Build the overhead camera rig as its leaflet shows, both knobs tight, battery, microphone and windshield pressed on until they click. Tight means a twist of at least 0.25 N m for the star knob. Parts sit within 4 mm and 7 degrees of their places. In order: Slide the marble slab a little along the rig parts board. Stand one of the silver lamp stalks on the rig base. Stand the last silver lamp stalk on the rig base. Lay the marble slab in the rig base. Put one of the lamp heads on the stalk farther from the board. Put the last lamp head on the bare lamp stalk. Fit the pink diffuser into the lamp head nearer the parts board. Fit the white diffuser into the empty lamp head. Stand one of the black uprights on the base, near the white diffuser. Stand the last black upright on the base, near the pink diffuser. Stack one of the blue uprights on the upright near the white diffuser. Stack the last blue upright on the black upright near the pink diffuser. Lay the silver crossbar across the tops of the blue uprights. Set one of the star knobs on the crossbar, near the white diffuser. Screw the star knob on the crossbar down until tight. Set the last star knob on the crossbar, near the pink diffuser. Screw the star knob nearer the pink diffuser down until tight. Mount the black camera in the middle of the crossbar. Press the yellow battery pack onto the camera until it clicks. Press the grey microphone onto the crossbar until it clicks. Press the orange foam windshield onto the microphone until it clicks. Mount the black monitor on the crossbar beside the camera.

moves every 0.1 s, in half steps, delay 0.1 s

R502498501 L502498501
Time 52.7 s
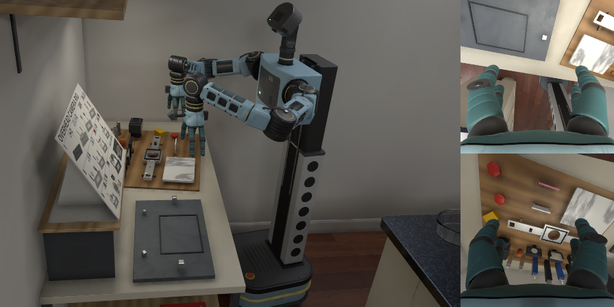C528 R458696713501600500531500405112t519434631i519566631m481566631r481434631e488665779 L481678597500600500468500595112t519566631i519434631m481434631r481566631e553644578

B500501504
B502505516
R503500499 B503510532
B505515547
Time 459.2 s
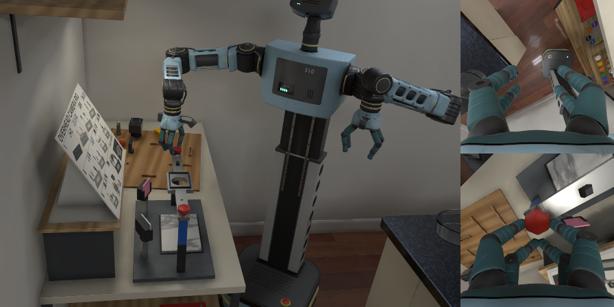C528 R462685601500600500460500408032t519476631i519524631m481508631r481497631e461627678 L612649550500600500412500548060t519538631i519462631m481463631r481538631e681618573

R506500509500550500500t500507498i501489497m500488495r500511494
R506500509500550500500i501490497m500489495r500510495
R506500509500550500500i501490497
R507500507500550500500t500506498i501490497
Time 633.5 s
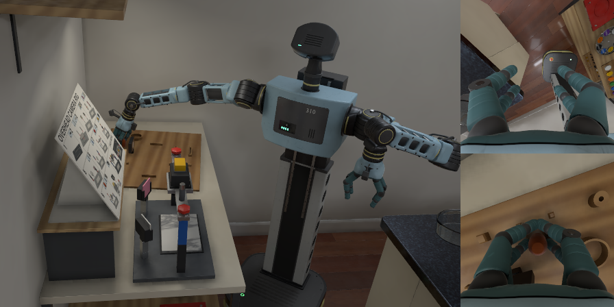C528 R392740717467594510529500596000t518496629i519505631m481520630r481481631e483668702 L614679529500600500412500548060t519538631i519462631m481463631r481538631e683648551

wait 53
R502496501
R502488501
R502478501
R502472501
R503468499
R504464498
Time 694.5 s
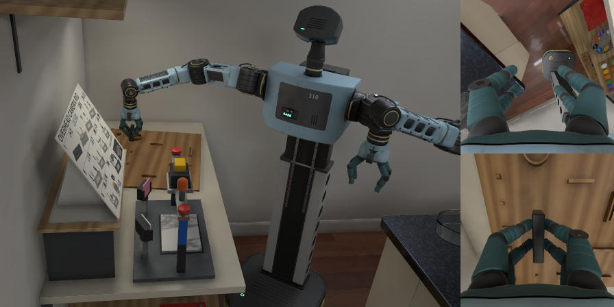C528 R410719699499598518600500503009t519488630i519513631m481513631r481488630e483645704 L614665529500600500412500548060t519538631i519462631m481463631r481538631e684634551

hold
hold
hold
R508492491
R512486482e508506505
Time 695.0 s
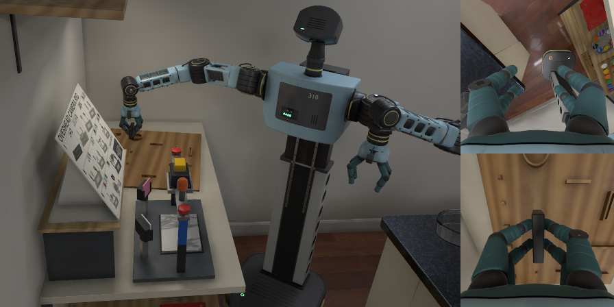C528 R410717699500598518600500503009t519488630i519513631m481513631r481488630e483644704 L614665529500600500412500548060t519538631i519462631m481463631r481538631e684634551

R519474464500498500500
R524466451
R532456437498496499500
R539450425498496499500
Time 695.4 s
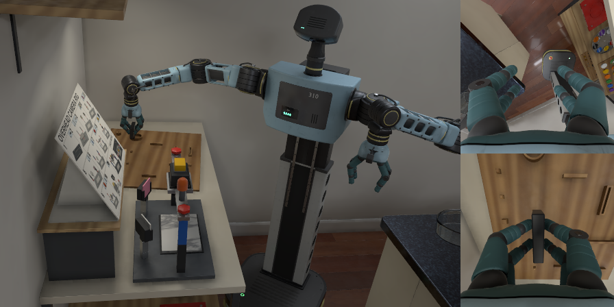C528 R412714695500598518600500503009t519488630i519513631m481513631r481488630e485644706 L614665529500600500412500548060t519538631i519462631m481463631r481538631e684634552

R543442416498496499500
R545440412499496497500e503500502
R546438411499496497500
R545438410499494497500
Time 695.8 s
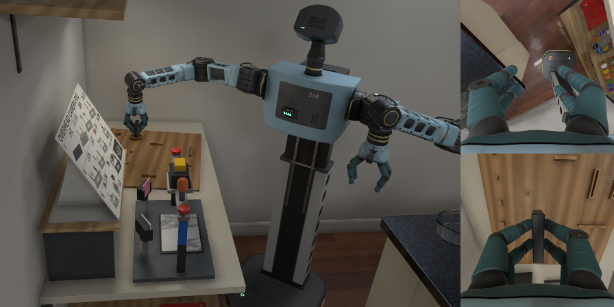C528 R419705681499598518600500506009t519488630i519513631m481513631r481488630e486643708 L614665529500600500412500548060t519538631i519462631m481463631r481538631e684634552

R543438409
R544438407498496496500
R544438407498496496500e473494475
R544440407498496496500
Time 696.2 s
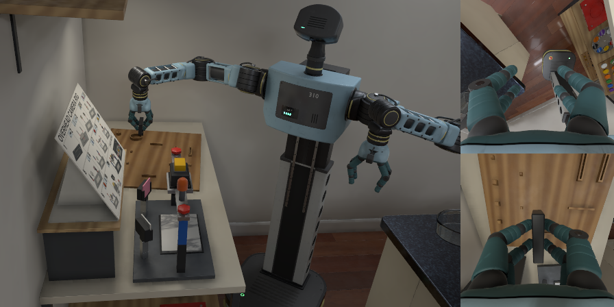C528 R426694666499598518600499509009t519488630i519513631m481513631r481488630e484643706 L614665529500600500412500548060t519538631i519462631m481463631r481538631e684633552

R543442409499496497500
R546442408499496497500
R547446406499494497500
R548448405
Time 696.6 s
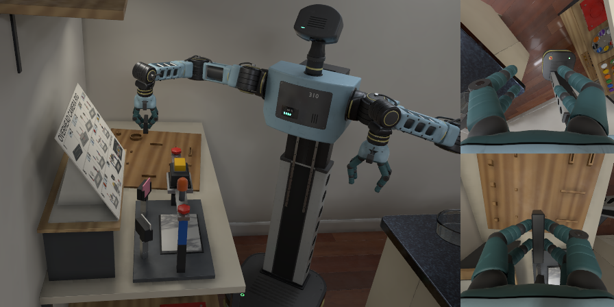C528 R433685650500598517599498511009t519488630i519513631m481513631r481488630e479641701 L614665529500600500412500548060t519538631i519462631m481463631r481538631e684633552

R549454403499496497500
R550456401
R553462401t500526485i500458466
R554468399498498499500
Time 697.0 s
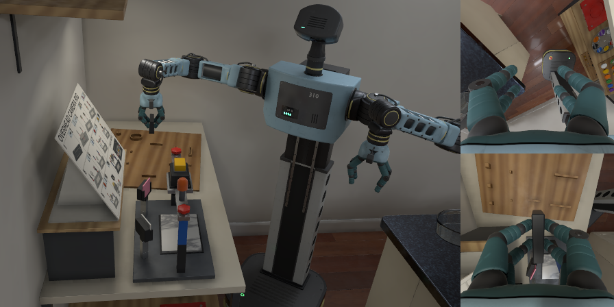C528 R441677634500598517599498513009t519488630i519513631m481513631r481488630e473637693 L614665529500600500412500548060t519538631i519462631m481463631r481538631e684633552

R553474396
R553478396
R553480394
R553480394
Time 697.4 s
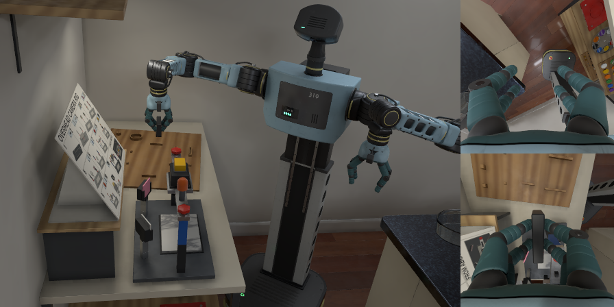C528 R450672617500598517599498514009t519488630i519513631m481513631r481488630e467632681 L614665529500600500412500548060t519538631i519462631m481463631r481538631e684633552

R553482394
R552484395e489466404
R553488396
R553492401
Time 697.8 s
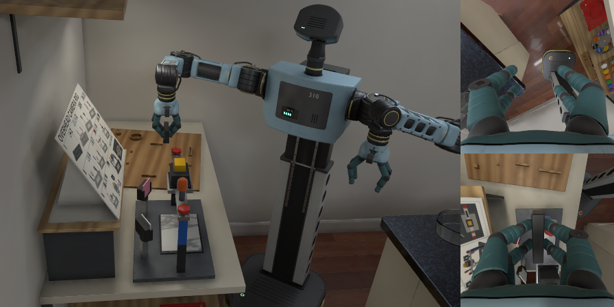C528 R458669601500598518599498514009t519488630i519513631m481513631r481488630e464627665 L614665529500600500412500548060t519538631i519462631m481463631r481538631e684633552

R549506415
R542522432
R531530453
R522528469
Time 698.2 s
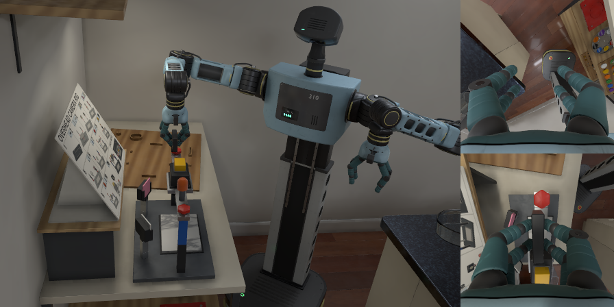C528 R467670584500598518599497514009t519488630i519513631m481513631r481488630e464623651 L615665529500600500412500548060t519538631i519462631m481463631r481538631e684634552

R513518484
hold
R503502499498500499500
Rt500525486m500458466
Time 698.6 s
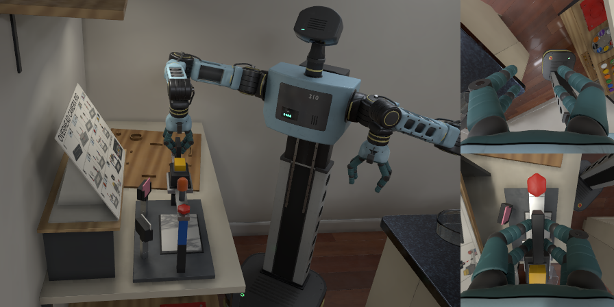C528 R470674580500599517599497514009t519488630i519513631m481513631r481488630e465624647 L615665529500600500412500548060t519538631i519462631m481463631r481538631e684634552

hold
hold
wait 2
R499500502
hold
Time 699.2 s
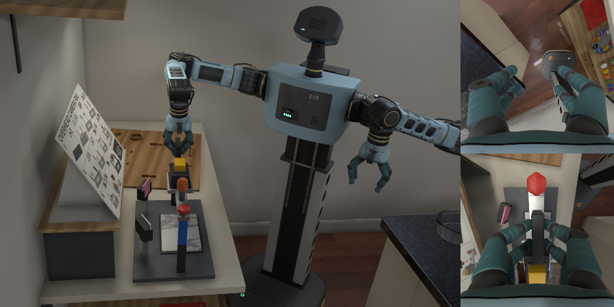C528 R470674580501599517599497514009t519488630i519513630m481513630r481488630e465624647 L615665529500600500412500548060t519538631i519462631m481463631r481538631e684634552

hold
R501498503
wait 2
R502502504
R502504504
R502508504
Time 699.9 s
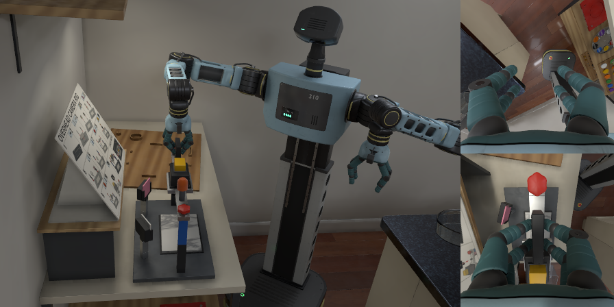C528 R470674580501599517599497514009t519488630i519513630m481513630r481488630e465624647 L615665529500600500412500548060t519538631i519462631m481463631r481538631e684634552

R502508504499498502500
R502508504
R503508502
R503508502500500500500
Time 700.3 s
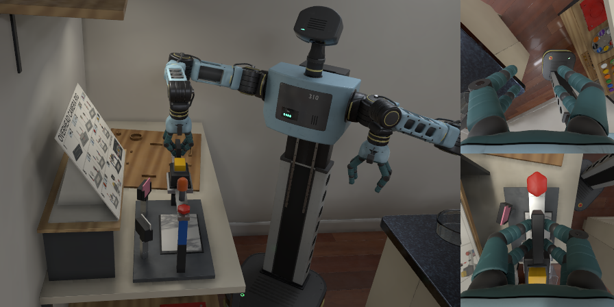C528 R470675580500599516599498515009t519488630i519513630m481513630r481488630e464624648 L615665529500600500412500548060t519538631i519462631m481463631r481538631e684634552

R501508503
R501508503
R501508503
R501508503
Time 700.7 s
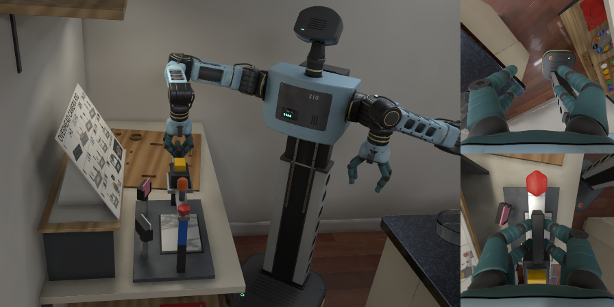C528 R470677580500599517599498515009t519488630i519513630m481513630r481488630e464625648 L615665529500600500412500548060t519538631i519462631m481463631r481538631e684634552

R501506503
R502504501
hold
R502500501
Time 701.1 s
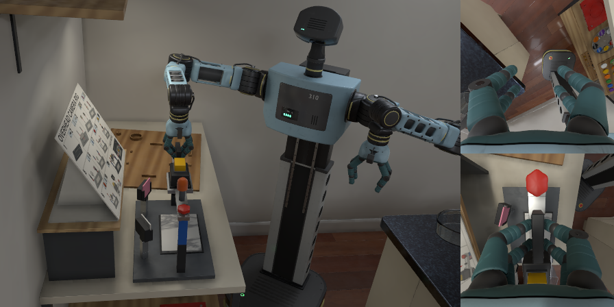C528 R470678580500599517599498515009t519488630i519513630m481513630r481488630e464625648 L615665529500600500412500548060t519538631i519462631m481463631r481538631e684634552

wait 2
R502502501
R502504501
R502506501
R502506501
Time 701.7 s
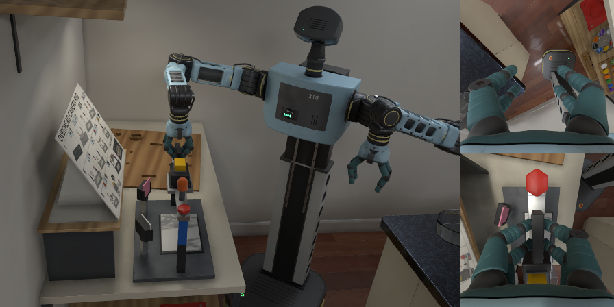C528 R470679580500599517599498515009t519488630i519513630m481513630r481488630e464625648 L615665529500600500412500548060t519538631i519462631m481463631r481538631e684634552

R501506503
R501506503
Rt500524487i500458465m500458465
hold
